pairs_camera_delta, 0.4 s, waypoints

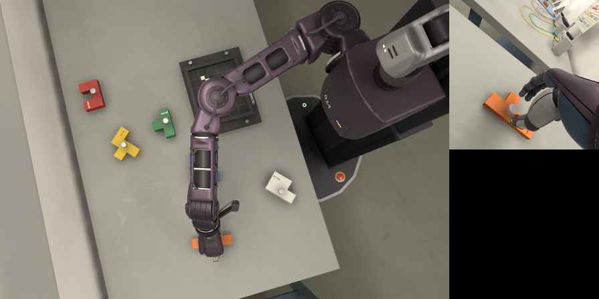R -22 261 1037, 0 16 99, 16 97 -16, 33, tips 12 17 104, 18 62 106, 3 62 105, -7 27 57, -16 28 52. Base. Camera 1130, 0 -16 -99

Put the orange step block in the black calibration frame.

position x=-1 y=+5 z=+29 rotation rx=+0.3 ry=-0.2 rz=+0.3 grip=-1 thumb thumb_x=+0 thumb_y=+0 thumb_z=+0 index index_x=+0 index_y=+0 index_z=+0 middle middle_x=+0 middle_y=+0 middle_z=+0 ring ring_x=+0 ring_y=-1 ring_z=+1 little little_x=+1 little_y=+0 little_z=+0
